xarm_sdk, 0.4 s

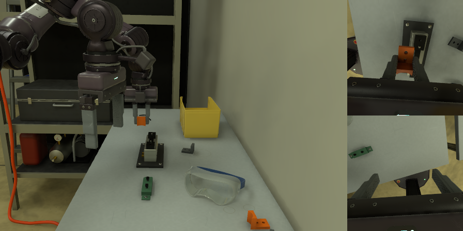R 441 48 255, 0 0 -100, 0 -100 0, 110. L 366 490 128, 1 0 -100, 97 23 1, 30. Base. Camera 686 -460 460, -20 93 -30, 98 22 2
right.set_servo_cartesian([440.9, 47.6, 254.6, 179.9, 0.1, 0.0])
right.set_gripper_position(850)
left.set_servo_cartesian([365.8, 490.2, 128.0, 179.6, 0.1, 103.6])
left.set_gripper_position(228)
base.move(0.0, 0.0, 0.0)

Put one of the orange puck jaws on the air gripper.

right.set_servo_cartesian([441.1, 47.8, 254.3, 179.9, 0.1, 0.0])
left.set_servo_cartesian([375.2, 496.5, 118.4, 179.7, 0.1, 103.9])
left.set_gripper_position(0)
